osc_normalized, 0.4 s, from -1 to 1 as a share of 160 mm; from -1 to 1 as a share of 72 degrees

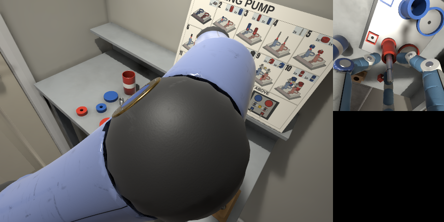R 488 -120 146, 2 0 -100, 98 -18 2, 32, tips 0 -24 146, 21 12 147, -21 12 146. Base. Camera 105 -231 589, 61 32 -73, 54 -84 8

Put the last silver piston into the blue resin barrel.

[0.000, 0.001, 0.043, 0.000, 0.000, 0.000, 0.52, 0.000, 0.000, 0.000, 0.000, 0.000, 0.000, 0.000, 0.000, 0.000, 0.000, 0.000, 0.000]
